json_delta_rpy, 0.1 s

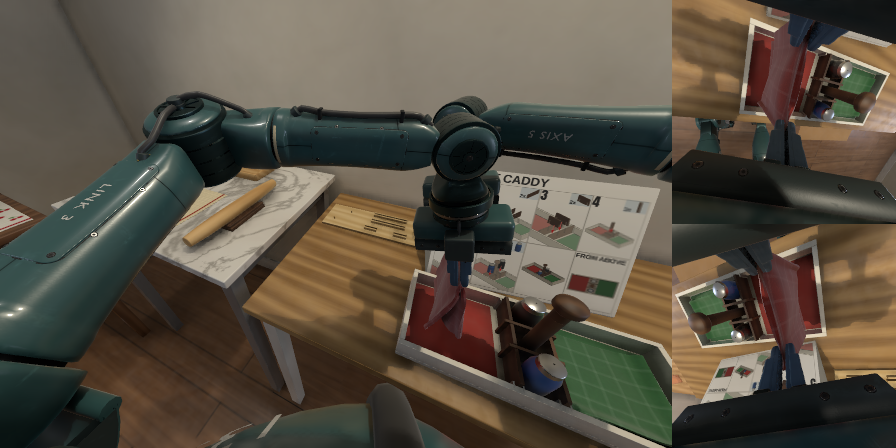R 482 -150 215, -11 -27 -96, 21 94 -29, 7. L 377 -128 216, -2 -30 -96, -21 -93 29, 2. Base. Camera 114 17 498, 78 16 -61, 20 -98 0

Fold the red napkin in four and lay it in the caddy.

{"right": {"position": {"x": -3.7, "y": -14.2, "z": -0.5}, "rotation": {"roll": -1.6, "pitch": 0.3, "yaw": 0.0}}, "left": {"position": {"x": -3.1, "y": -14.0, "z": -0.2}, "rotation": {"roll": -1.4, "pitch": 0.1, "yaw": 0.0}, "grip": 0.00}}
